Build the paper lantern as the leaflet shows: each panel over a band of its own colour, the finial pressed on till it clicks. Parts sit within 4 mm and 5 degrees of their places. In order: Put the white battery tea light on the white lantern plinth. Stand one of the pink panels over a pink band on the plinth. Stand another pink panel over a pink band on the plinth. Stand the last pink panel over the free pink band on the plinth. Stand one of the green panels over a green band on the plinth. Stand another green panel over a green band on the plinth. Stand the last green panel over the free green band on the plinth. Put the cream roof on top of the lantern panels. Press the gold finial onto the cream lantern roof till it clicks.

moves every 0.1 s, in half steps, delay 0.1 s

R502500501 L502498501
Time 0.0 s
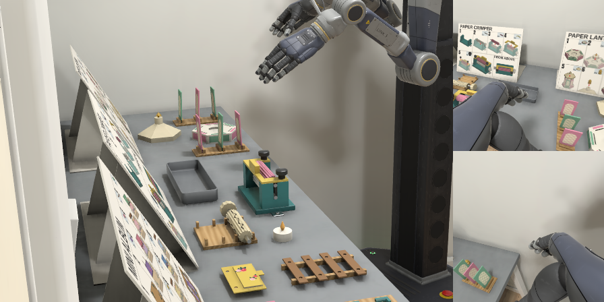C518 R538593834436573478471503596096t515488623i521606624m504606625r487607622l472604602e627590870 L528600726454580539570505572096t515512623i521394624m504394625r487393622l472396602e626608754

B501504500
B505514500
B510527500
B514539500
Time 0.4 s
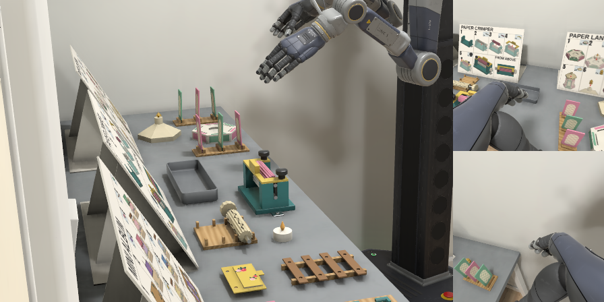C518 R539593832436573478471504596096t515488623i521606624m504606625r487607622l472604602e627590867 L529599723454580539570505572096t515512623i521394624m504394625r487393622l472396602e626608751

B517548500
B520554501
B520555501
B519553500
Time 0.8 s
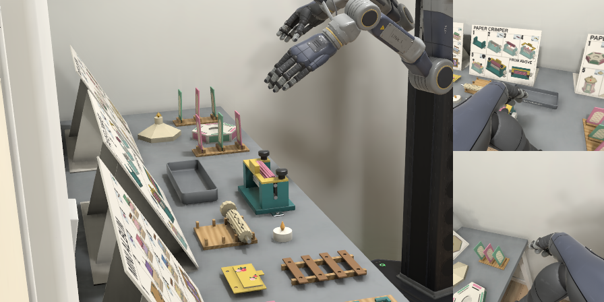C518 R543593806436573478471503596096t515488623i521606624m504606625r487607622l472604602e630590846 L533600698454580539569504572096t515512623i521394624m504394625r487393622l472396602e629608730

B517547500
B514539500
B510528500
B506515500
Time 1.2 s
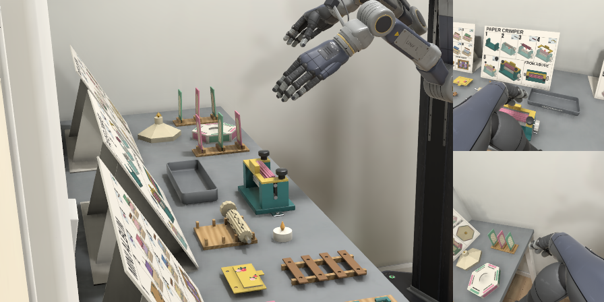C518 R546593785436574478471503596096t515488623i521606624m504606625r487607622l472604602e634590824 L536600677454580540570504572096t515512623i521394624m504394625r487393622l472396602e633608708

hold
hold
hold
hold
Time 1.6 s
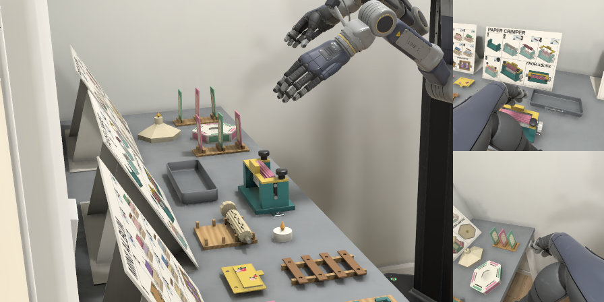C518 R546593784436574478471503596096t515488623i521606624m504606625r487607622l472604602e635590820 L536600676454580539570505572096t515512623i521394624m504394625r487393622l472396602e634608704

L503502492
hold
hold
hold
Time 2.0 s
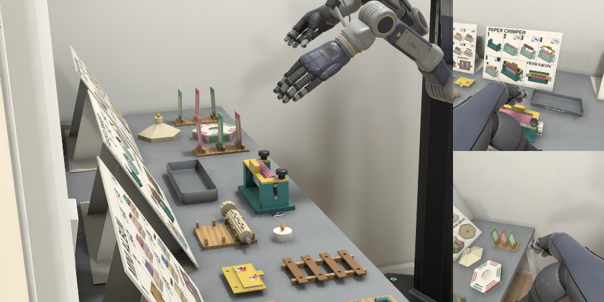C518 R546593783436574478471503596096t515488623i521606624m504606625r487607622l472604602e634590820 L536600675454580539570505572096t515512623i521394624m504394625r487393622l472396602e633608704

hold
hold
R502506501e500506500 L502498501
R502512501e500514500 Le491512495
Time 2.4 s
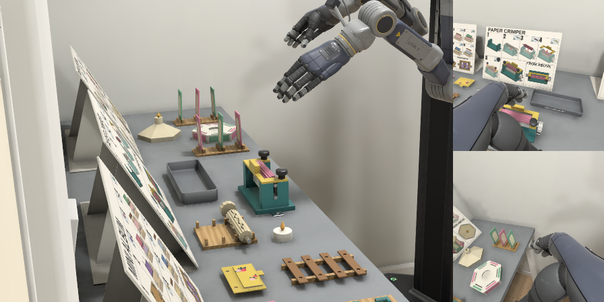C518 R546593784436573478471503596096t515488623i521606624m504606625r487607622l472604602e635590820 L536600675454580539570505572096t515512623i521394624m504394625r487393622l472396602e634608704

R502518501e500520500 Le486516493
R502522501e500524500 L502496501e482520491
R502528501e500530500 Le479524488
R502532501e498534499 Le475528487
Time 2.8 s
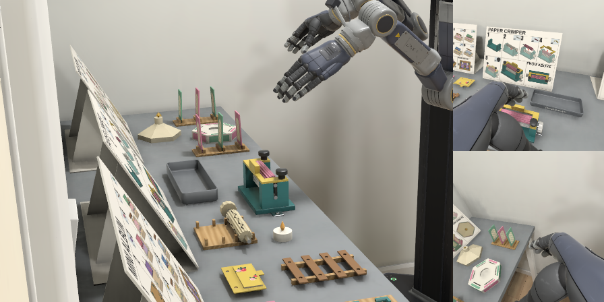C518 R546598783436574478471503596096t515488623i521606624m504606625r487607622l472604602e635594820 L536600675454580539570505572096t515512623i521394624m504394625r487393622l472396602e631612702

R502534501e498538499 Le473530486
R501536503e500538500 Le470530483
R501540503e502538501 Le468530482
R502540501e502540501 Le468530482
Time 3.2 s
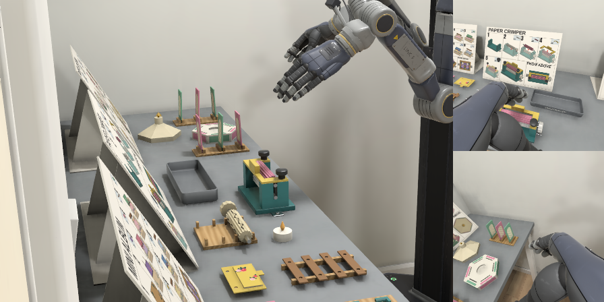C518 R546606784436574478471503596096t515488623i521606624m504606625r487607622l472604602e635602820 L536600675454580539569505572096t515512623i521394624m504394625r487393622l472396602e625618699

R502540501e500540500 Le466528482
R501538503e501540498 Le466526482
R502536501e499542497 Le466526482
R502532501e499540497 L502500501e468522482
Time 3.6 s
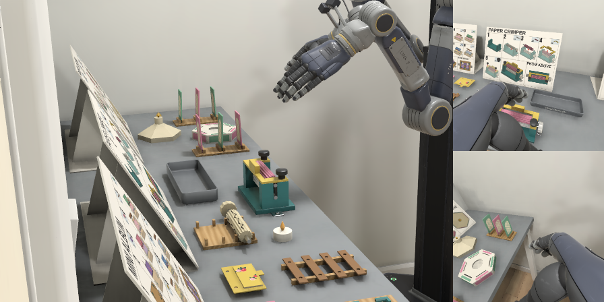C518 R546615784436574478471503596096t515488623i521606624m504606625r487607622l472604602e635611820 L536600675454580539569505572096t515512623i521394624m504394625r487393622l472396602e618625695

R502528501e498532499 Le473518486
R501524503e500526500 Le479514488
R501520503e500520500 L501500503e484510492
R504514501e500514500 Le489508494
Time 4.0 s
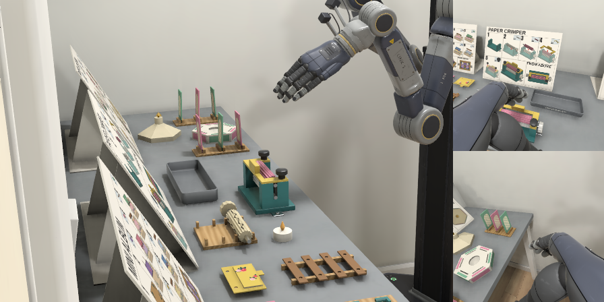C518 R546621784436573478471503596096t515488623i521606624m504606625r487607622l472604602e634618820 L536600675454580539569505572096t515512623i521394624m504394625r487393622l472396602e612629692

R502508501e500508500
hold
R502500501
hold
hold
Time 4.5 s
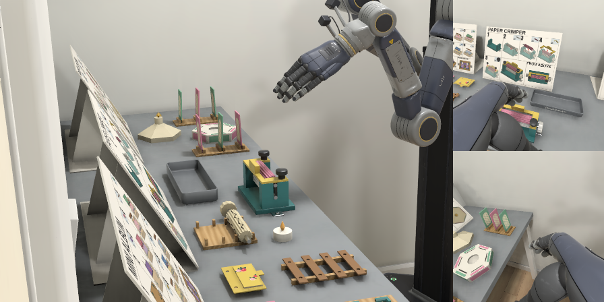C518 R546623783436574478471503596096t515488623i521606624m504606625r487607622l472604602e634620820 L536600675454580539570505572096t515512623i521394624m504394625r487393622l472396602e610630691

hold
Lr500501500
Li501500500m501500500r500518501l500505503
Li502500500r501547490l503533506
Li502500500m502500500r502563461l507560489
Lr502544450l507557460
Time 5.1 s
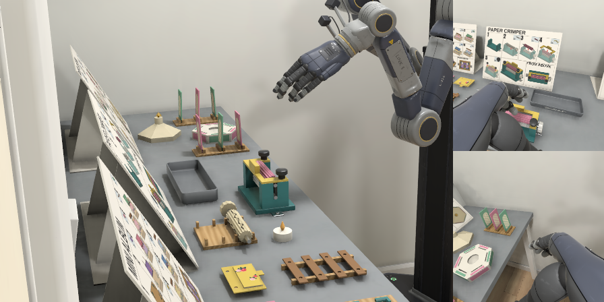C518 R546623783436574478471503596096t515488623i521606624m504606625r487607622l472604602e634620820 L536600675454580539570505572096t515512623i522395624m505394625r488428618l474417609e610630691

Lr501518457l502530455
Ll500506469
Lr501500493l501499489
L503500499t500497501i501506501m500503500r501500498l501499496
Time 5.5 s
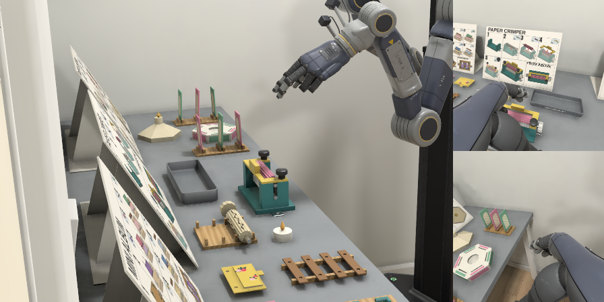C518 R546623783436574478471503596096t515488623i521606624m504606625r487607622l472604602e634620820 L536600675454580539570505572096t515512623i523394624m506394625r489460567l478461562e610630691

L500506483499498497500t500489501i501515501m500512500
L496514463496496494500t500489501i500514501m500512500
L492524440494496492500t500488500i500511500m500512500
L488534421493494489500t500489500i500510500m500512500
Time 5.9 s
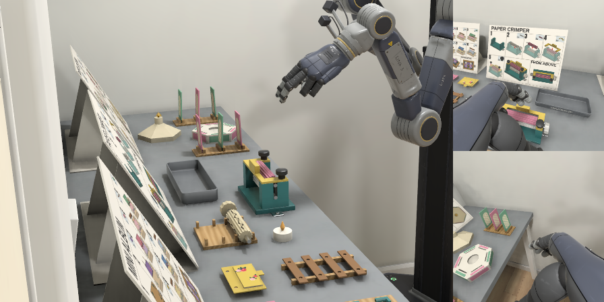C518 R546623784436574478471503596096t515488623i521606624m504606625r487607622l472604602e634620820 L535603669456582537568504573080t515502624i524409626m506405625r490460566l479461560e610630690

L486540414491492488500t500488500i500504500m500511500
L483542411489492488500t500494500i500504500m500505500
L483542409490492486500t500499500i500500499
L483544409490492486500t500496500i500504500m500502500r500500499l500500499
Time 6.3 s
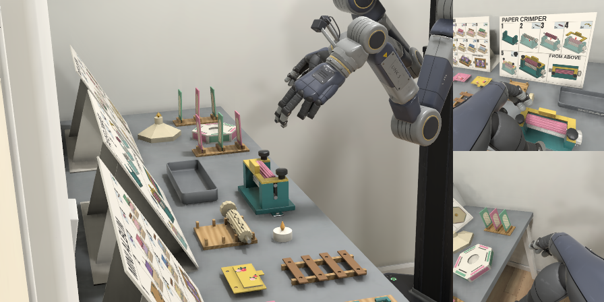C518 R546623783436574478471503596096t515488623i521606624m504606625r487607622l472604602e634620820 L532612649463588530565502576060t515490624i524416626m506416625r490460566l479461560e609627685

L483544409489492488500t500498500i500501500
L483542409489492488500t500495500i500503500m500503500
L483540411489492488500t499500500i500499500m500501500
L485540412489492488500t500501500i500499500r500500501
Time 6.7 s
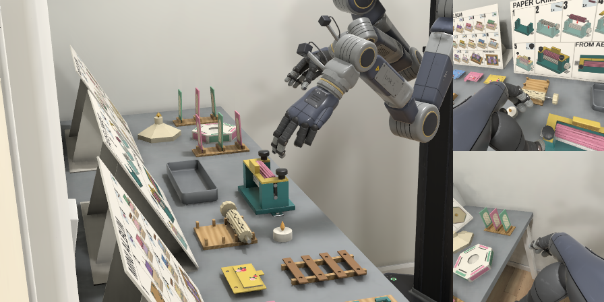C518 R546623783436574478471503596096t515488623i521606624m504606625r487607622l472604602e634620820 L528622628471593522561500579054t515487624i524419625m506418625r490460566l479461559e606623678

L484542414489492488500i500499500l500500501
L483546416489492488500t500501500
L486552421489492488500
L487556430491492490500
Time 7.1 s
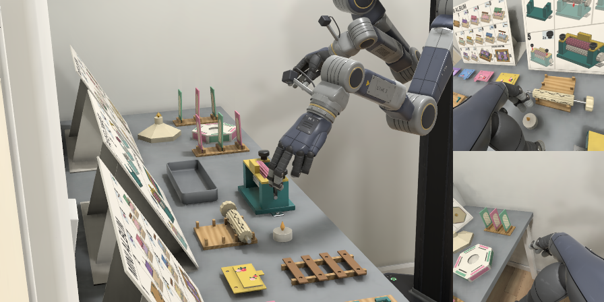C518 R546623783436574478471503596096t515488623i521606624m504606625r487607622l472604602e635620820 L525633608480597515556499583056t515489624i524418625m506418625r490460566l478461560e602617671

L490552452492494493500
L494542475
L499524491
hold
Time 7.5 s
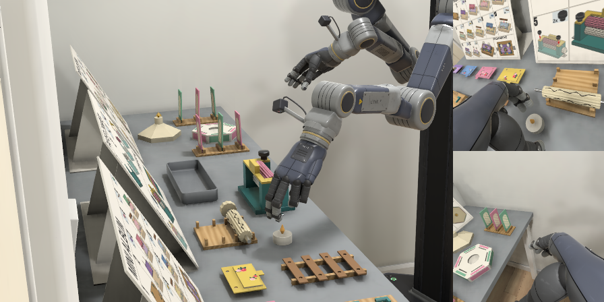C518 R546623783436574478471503596096t515488623i521606624m504606625r487607622l472604602e635620820 L523644598484598511554499584056t515489624i524418625m506418625r490460566l478461560e601613667

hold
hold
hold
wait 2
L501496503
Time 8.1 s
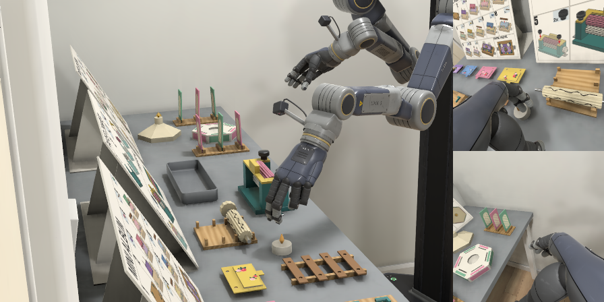C518 R546623783436574478471503596096t515488623i521606624m504606625r487607622l472604602e635620820 L523644598484598510554500584056t515489624i524418625m506418625r490460566l478461560e601613667

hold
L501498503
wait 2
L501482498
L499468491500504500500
